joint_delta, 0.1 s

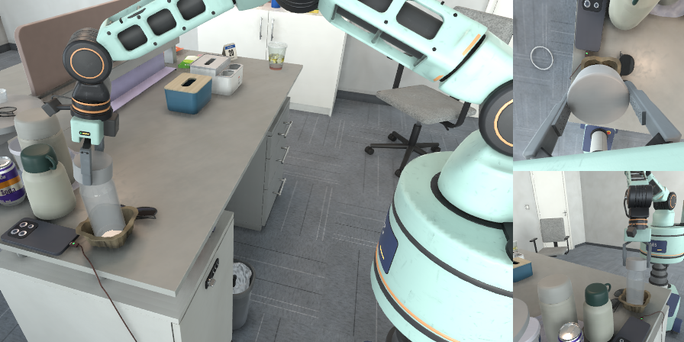R joints 12 63 40 66 -41 54 -170, 759 105 186, 16 6 -99, 34 -94 0, 71. Torso joints 180. Camera 295 615 613, 20 -80 -56, -96 -27 5

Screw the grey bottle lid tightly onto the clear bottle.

R474552524390497634470487 T498
